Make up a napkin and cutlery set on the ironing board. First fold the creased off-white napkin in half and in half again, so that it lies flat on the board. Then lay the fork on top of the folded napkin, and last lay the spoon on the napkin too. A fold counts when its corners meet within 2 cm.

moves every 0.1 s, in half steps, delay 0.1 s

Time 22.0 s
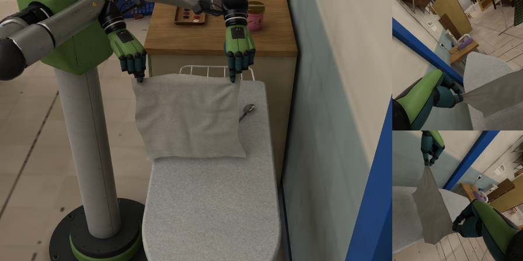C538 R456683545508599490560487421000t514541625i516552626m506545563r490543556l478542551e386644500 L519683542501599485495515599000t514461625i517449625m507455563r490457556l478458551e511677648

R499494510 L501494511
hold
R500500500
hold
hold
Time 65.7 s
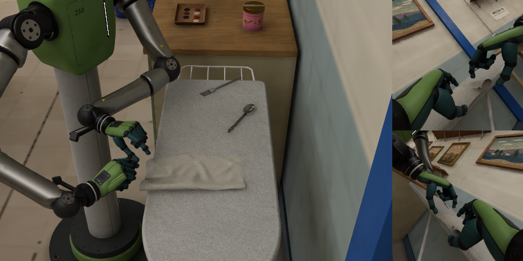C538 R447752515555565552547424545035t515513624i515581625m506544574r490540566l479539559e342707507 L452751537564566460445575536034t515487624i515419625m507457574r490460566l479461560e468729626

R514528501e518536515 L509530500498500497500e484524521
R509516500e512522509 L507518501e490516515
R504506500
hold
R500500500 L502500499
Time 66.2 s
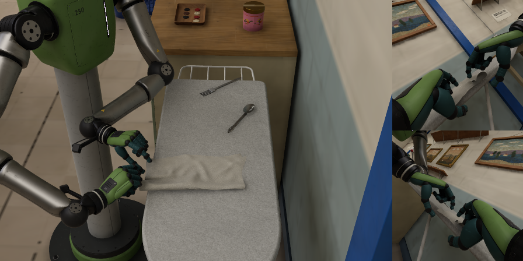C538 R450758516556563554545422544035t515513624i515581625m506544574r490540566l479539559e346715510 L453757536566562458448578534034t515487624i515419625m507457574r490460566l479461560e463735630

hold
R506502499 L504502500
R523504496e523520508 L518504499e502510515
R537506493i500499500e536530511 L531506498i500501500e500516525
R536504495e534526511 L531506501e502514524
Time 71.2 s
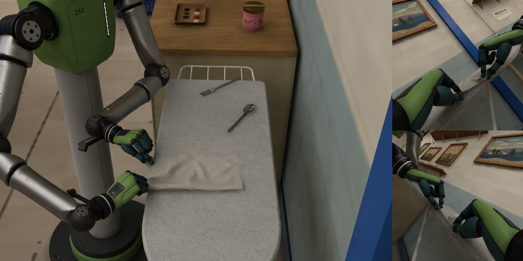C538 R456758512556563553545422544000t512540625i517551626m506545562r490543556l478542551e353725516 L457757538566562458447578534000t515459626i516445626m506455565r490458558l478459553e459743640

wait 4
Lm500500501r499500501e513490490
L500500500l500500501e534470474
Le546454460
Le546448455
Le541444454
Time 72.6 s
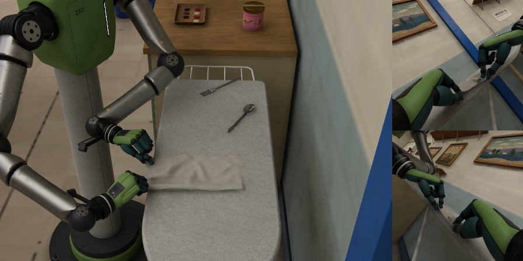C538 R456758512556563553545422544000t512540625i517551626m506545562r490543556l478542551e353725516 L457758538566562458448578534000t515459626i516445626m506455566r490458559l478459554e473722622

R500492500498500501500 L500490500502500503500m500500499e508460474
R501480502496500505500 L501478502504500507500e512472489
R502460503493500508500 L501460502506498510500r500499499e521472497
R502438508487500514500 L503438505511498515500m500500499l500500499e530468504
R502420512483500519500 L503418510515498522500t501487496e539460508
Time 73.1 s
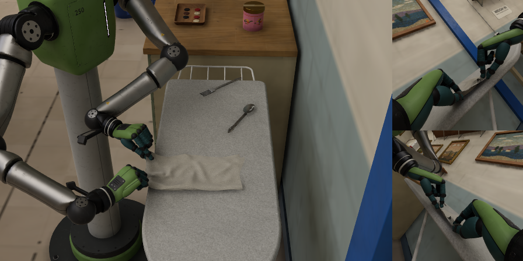C538 R456752512553568551549426547000t512540625i517551626m506545562r490543556l478542551e351722514 L457752539562567460443574536000t515459626i516445626m506455565r490458558l479459553e476711616

R503406517480500521500 L506404510517498525500i502515495m500500499r500499499e541454507
R503398517476502523500 L506398510518498527500t501486496i503516495m500500499l500499499e536456507
R503400517477502525500 L504400511516496528500t501485495i503517494r500500499e531448501
R500408516481500520500 L501410511514496524500r500500499e529402486
R498418513484500516500 L497418511511498519500t501483494e524382482
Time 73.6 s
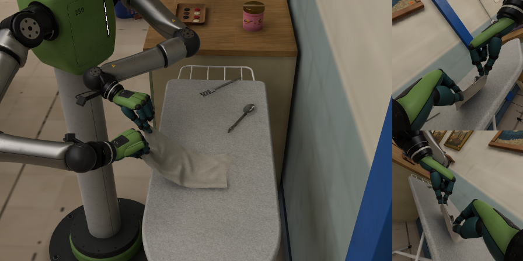C538 R456727516537586535562449559000t512540625i517552626m506545562r490543556l478542551e345703504 L458727542545585473427552544000t515461626i517447626m507455563r490457557l478458551e486698618

R492416514484500516500 L491414512510498517500t501481494i503517494e517380486
R488404519485502518500 L487406517512498516500i503518493m500499499e509382492
R482400522487502517500 L481402520512498516500t501479493e502386496
R481398523486500515500 L477402520509496516500i499518492e497390502
R478408522486500515500 L477412520508496514500i500520492e492398507
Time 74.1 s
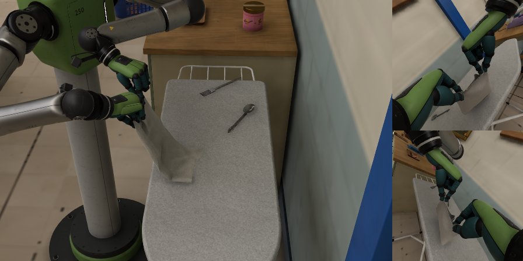C538 R453702521523595522569467564000t512540625i517552626m506545562r490543556l478542551e347690499 L454702547531593482419536547000t515460626i519447626m506454563r490457556l478458551e490667615

R477420520486500515500 L476424518510498513500t502479493e487406510
R486448515489500513500 L483448514509498511500t503478492i504522491e492432514
R500474509492500509500 L499476510505498509500t503476491i504522490e502460515
R527500503494500506500 L528504505e515472526
R555516499 L556518501e524466542
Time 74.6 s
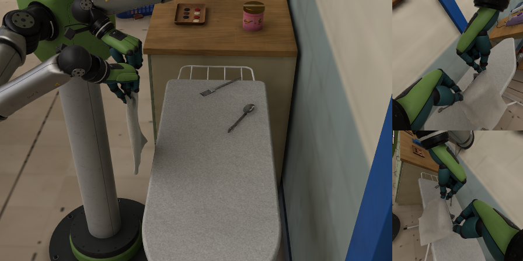C538 R449687525513598512573482566000t512540625i517552626m506545562r490543556l478542551e353684497 L450688550522597488415525546000t514459626i517446626m506454563r490457556l478458551e488646617

R580520496502500499500 L582518499i504523490e537482553
R597512493 L599510496e549510557
R606508493502498496500 L608508496e550520559
R607508494502498496500 L609508498e545518559
R602514493503500494500 L605512498e538518554
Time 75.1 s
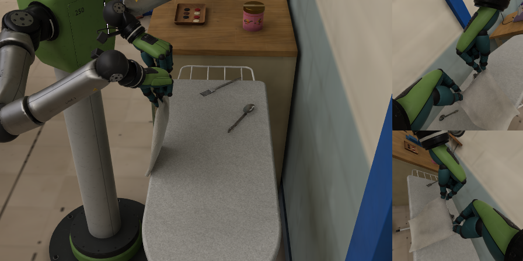C538 R473690524514598514572480567000t512540625i517552626m506545562r490543556l478542551e375687497 L474691549522597488415525546000t513459626i516446626m506454563r490457556l478458551e497643630

R597524493505500493500 L600524498500500496500e534522547
R588542493507500492500 L593540498498500492500e529528539
R579560494507500492500 L584552498495500491500e525534532
R575574494507500489500 L575564499494500490500e522540527
R570584494509500488500 L572574501493500488500e518544520
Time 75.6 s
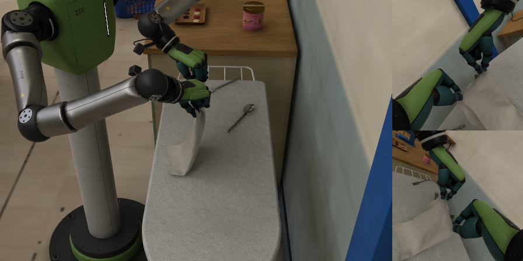C538 R496700523519596520571472565000t512540625i517552626m506545562r490543556l478542551e394692502 L498699548526595486416530546000t513459626i516446626m506454563r490457556l478458551e505649641

R568588494509500488500 L569580500495500487500e517546518
R566588495509500488500 L567578501495500487500e513548515
R562582495509502488500 L564572500493500488500e511546512
R553572495507502489500 L556564501494500490500e509540511
R539556496505500493500 L542550501495500491500e506532506
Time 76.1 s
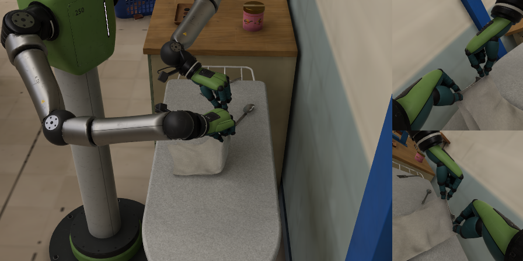C538 R514721522529591528567460562000t512540625i517552626m506545562r490543556l478542551e406702511 L515718547536591480420541544000t513459626i516446626m506454563r490457556l478458551e509660645

R526536497502500496500 L527536503498500492500
R512518498501500497500 L516520505
L506510503
hold
hold
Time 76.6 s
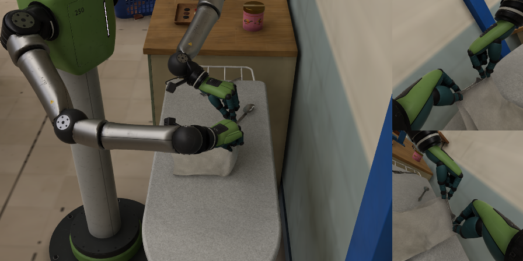C538 R519727522532590530566456561000t512540625i517552626m506545562r490543556l478542551e412704515 L520724547539590479422545543000t513459626i516446626m506454563r490457556l478458551e510665645

R499502498
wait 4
R497488499498502501500 L499494503501502502500
R495474498496504505500 L498480504503504505500
R491450500493506508500 L495458503507506508500
R488430502493510511500 L493440504509508511500e501456518
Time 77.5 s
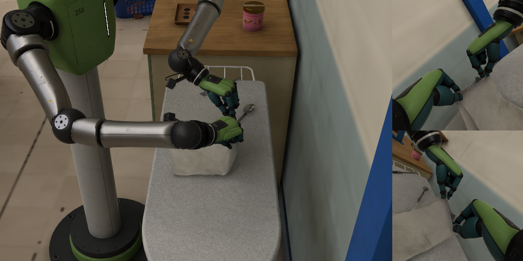C538 R519724522530591528568459561000t512540625i517552626m506545562r490543556l478542551e411704514 L519720547536591479421542545000t513459626i516446626m506454563r490457556l478458551e510664646

R485414502489512513500 L490424503510510513500e500446521
R487400501486512515500 L490414503511512515500e498444522
R492402502487510517500 L495414503512510516500e496450521
R498406501488508516500 L504416502512508516500e495454515
R507418501489504513500 L510424501511504515500e493462508
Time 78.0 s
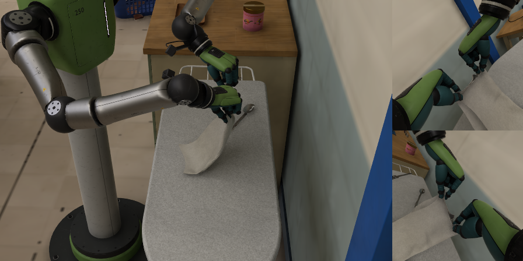C538 R516700522521597516578474557000t512540625i517552626m506545562r490543556l478542551e410690509 L517699547522596485421527555000t513459626i516446626m506454563r490457556l478458551e510650651

R515428498491502512500 L517432502510502513500e492470502
R520440498493500511500 L523444501508502509500e493476499
R521450497493500508500 L528454500507500508500
R521464497494500506500 L528466500506500506500t503478492
R521474497496502505500 L526478501
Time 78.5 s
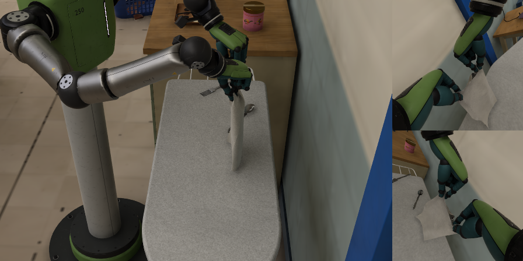C538 R520683522512599509580485558000t512540625i517552626m506545562r490543556l478542551e420674513 L521682547512599491420515558000t514459626i516446626m506454563r490457556l478458551e507642652

R517484497 L520488503503500501500
R510490497497500502500 L514494504
hold
L506502503
R499502498 L506504503
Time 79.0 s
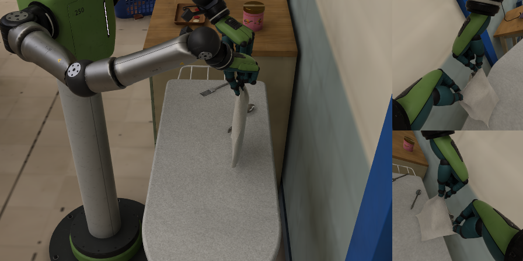C538 R523680522510599508580488558000t512540625i517552626m506545562r490543556l478542551e426668517 L524679547511599492420513558000t514459626i516446626m506454563r490457556l478458551e507641651

hold
hold
hold
hold
hold
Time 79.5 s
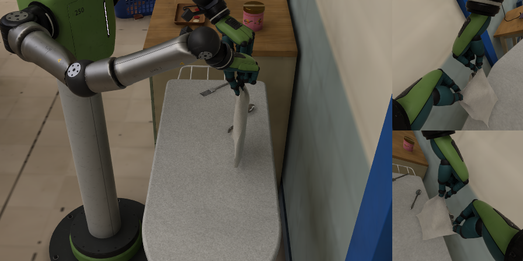C538 R523680522510599507580488558000t512540625i517552626m506545562r490543556l478542551e426668517 L524679547511599492420513558000t514459626i516446626m506454563r490457556l478458551e507641651

hold
R494506497 L499510503503498501500
R485512497499500503500 L490516503
R473522497498500504500 L479524503504500502500
R462530498498500504500 L470530503504500502500
R449536499498500505500 L456536504505500504500
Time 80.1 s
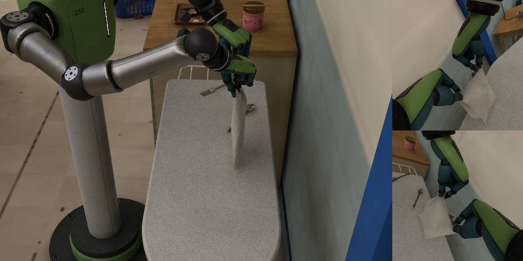C538 R520682522509599507581489558000t512540625i517552626m506545562r490543556l478542551e423670515 L521681547509599493419512558000t514459626i516446626m506454563r490457556l478458551e507642650

R439538498498498508500 L445542504504498507500
R429538497499496510500e443526464 L435542503502498508500e498506488
R425536497499496510500 L430540503502498508500e496502484
R420532497499494507500 L426534503501498506500
R418530498499494507500 L423532502501496506500
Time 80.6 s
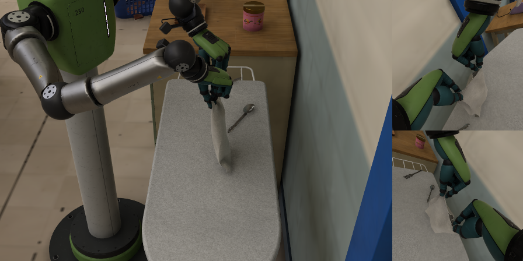C538 R504691522502600505580495560000t512540625i517552626m506545562r490543556l478542551e409678506 L505690547503600494418506557000t514459626i516446626m506454563r490457556l478458551e506643648

R416528497501496506500 L420530502
R415530496501496506500 L419532503501498502500
R416536497500494504500 L420538502501498502500e486506467
R417544499502494503500 L421548503502496503500e485510462
R417556499502494503500 L421560503499496503500e483518459
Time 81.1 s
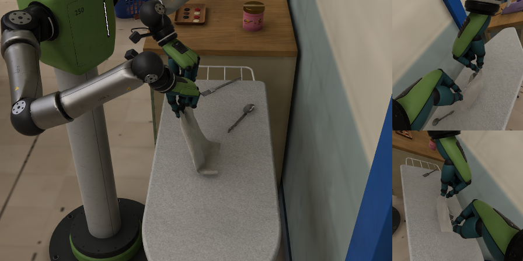C538 R482699523498600505577498564000t512540625i517552626m506545562r490543556l478542551e390685499 L483698547500600494417504555000t514459626i516446626m506454563r490457556l478458551e504645640

R420566497502492503500 L426570503498496501500
R428572499501492502500 L433574504500494500500
R435574498501494502500 L437576503501494502500
R446566498501494502500 L451570503501496502500
R459558500e451506503 L463564503500496500500
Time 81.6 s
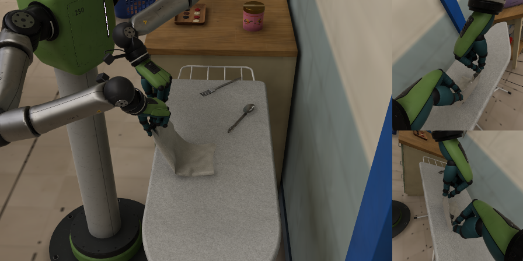C538 R462716523497600507573498568000t512540625i517552626m506545562r490543556l478542551e369692497 L463715548499600493414503551000t514459626i516446626m506454563r490457556l478458551e499652628

R470544501500496500500e466500501 L474548503e493546479
R481528499 L483532503502498499500e498546488
R491514500
R495506498 L498508501
hold
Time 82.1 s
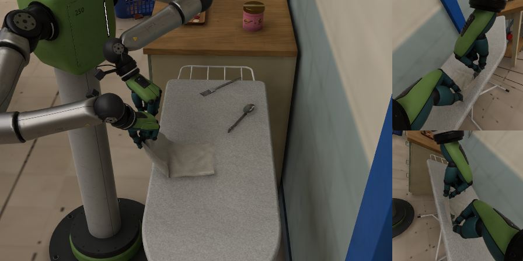C538 R456725523497600507571498570000t512540625i517552626m506545562r490543556l478542551e361693498 L457725548499600493413503549000t514459626i516446626m506454563r490457556l478458551e496661622

hold
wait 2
R499502498
R502510499499500503500 L504510502501500502500
R504520500500498504500 L506518503499500503500
R513532502498498505500 L516528505498498505500
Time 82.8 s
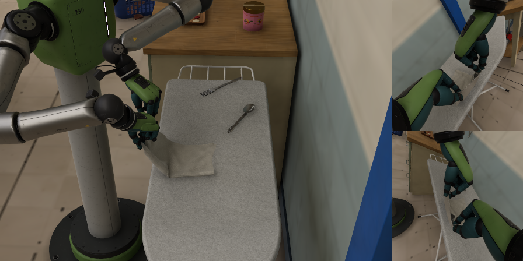C538 R456726523496600507571498570000t512540625i517552626m506545562r490543556l478542551e361693498 L457725548499600493413502549000t514459626i516446626m506454563r490457556l478458551e496661622

R524542502498496508500 L528536505499498507500
R547544506497494511500 L548540507499496510500
R567540508494494513500 L565542509501494513500
R587534511493492516500 L584538514502494515500
R598528511493492516500 L596536515500494516500e539522568
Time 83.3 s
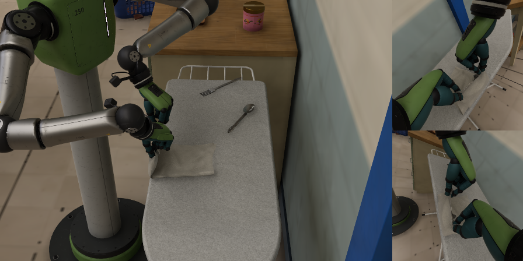C538 R465736524488599505568505573000t512540625i517552626m506545562r490543556l478542551e375699500 L466734549491599492412495546000t514459626i516446626m506454563r490457556l478458551e502668630

R602526513490492515500 L601538516500496516500e534520568
R596528515490492515500 L599542517502496515500e527524563
R589532514492492514500 L593544518502496515500e522528554
R580534512493492511500 L583544517499498514500e515528547
R568534510493494508500 L572544514500500512500
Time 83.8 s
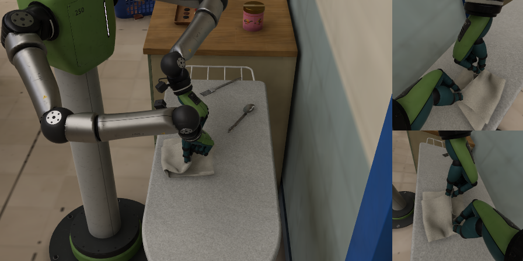C538 R491744527473596498561519577000t512540625i517552626m506545562r490543556l478542551e409699511 L490743552476597492411482543000t514459626i516446626m506454563r490457556l478458551e510674645

R555532508492496507500 L560542512500500509500
R541528504494498506500 L546536508501500506500
R531520503 L536530507
R519514501 L525522507501500502500
R512510500 L516516507
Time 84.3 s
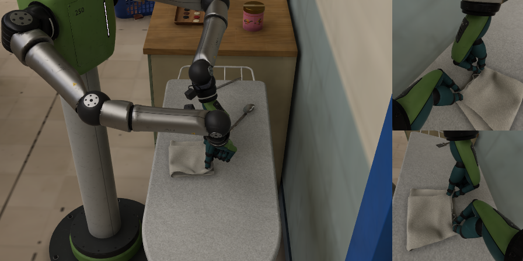C538 R504752529466594493557526578000t512540625i517552626m506545562r490543556l478542551e428696525 L504751553468594492413474542000t514459626i516446626m506454563r490457556l478458551e511679651

L510512506
R502502499498500501500
hold
L500506504
hold
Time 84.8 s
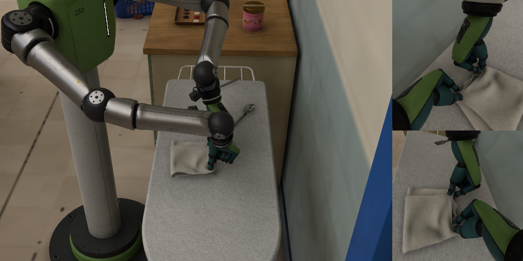C538 R506753530466594492557527578000t512540625i517552626m506545562r490543556l478542551e430695527 L506753554467594492413474542000t514459626i516446626m506454563r490457556l478458551e511680652

R499506498
R499512498
R499514498
R499510498
hold
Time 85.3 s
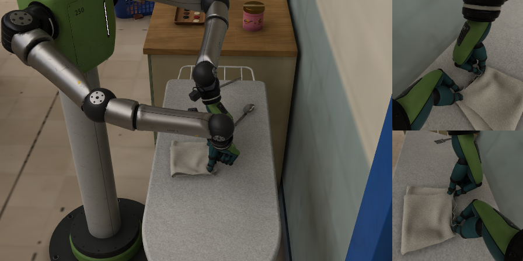C538 R506755529466594492557527578000t512540625i517551626m506545562r490543556l478542551e430696527 L506752553467594492413474542000t514459626i516446626m506454563r490457556l478458551e511680652

R499502498
hold
R499504498
hold
hold
L500500500500500500500
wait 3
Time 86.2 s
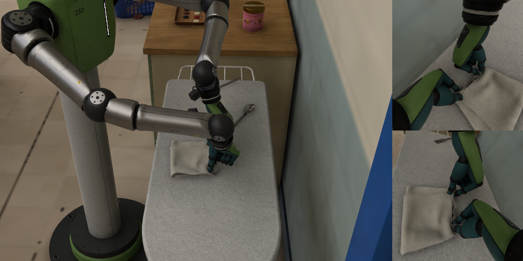C538 R506755529466594492557527578000t512540625i517551626m506545562r490543556l478542551e430696527 L506752553467594491413474542000t514459626i516446626m506454563r490457556l478458551e511680651

hold
L500500500500500500500
hold
hold
hold
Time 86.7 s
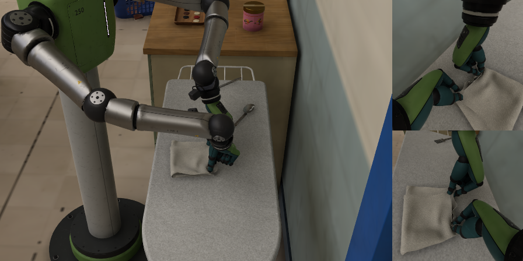C538 R506755529466594492557527578000t512540625i517551626m506545562r490543556l478542551e430696527 L506751553467594491413474542000t514459626i516446626m506454563r490457556l478458551e511680651

hold
hold
Lt503479492i504523491m500501500
Lt503486495i503515494m500501504r500501502l500501501
Lt502498498i501504498m500501506r500502507l501502505
Lt501503498i499497499m500502508r500502508
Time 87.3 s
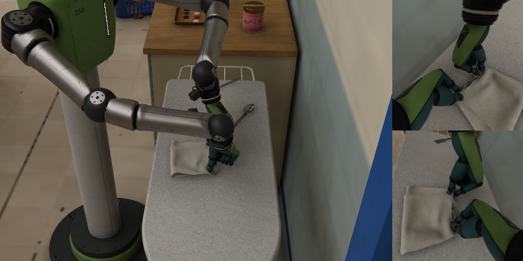C538 R506755529466594492557527578000t512540625i517551626m506545562r490543556l478542551e430696527 L506752553467594491413474542000t515460626i517446626m507456565r490458557l478459552e511680651

Lt500504499i498497499m500501508
Lt500504499r500501504l500500502
Lm500500502r500500502l500500502
Lt500501500m500500501
R500504500 Lt500502500i500498500l500500502
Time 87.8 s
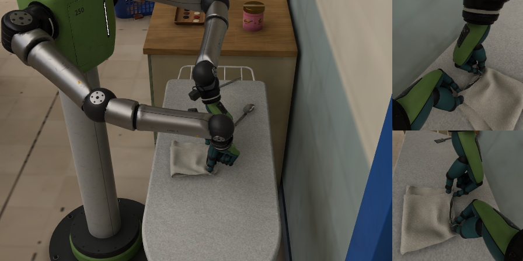C538 R506755529466594492557527578000t512540625i517551626m506545562r490543556l478542551e430696527 L506752553467594491413474542000t515464624i516443625m507457573r490460566l478460557e511680651

hold
Lt500504500i499496500
Ll501501501
hold
hold
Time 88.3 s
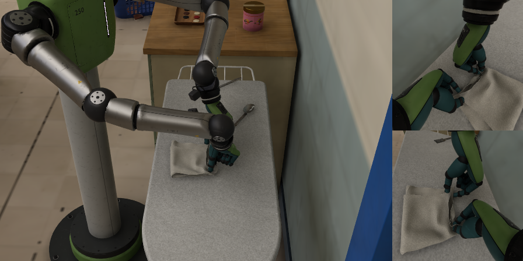C538 R506755529466594492557527578000t512540625i517551626m506545562r490543556l478542551e430696528 L506752553467594491413474542005t515468624i515439625m507457574r490460566l479461559e511680651

L503502501t500503500i500497500
L508506507502500499500
L516506512502502499500
L520496511501502497500
L520484511500504496500t500499500i499500500
L510472510496510489500t500495499i500505499m500500499l500500499
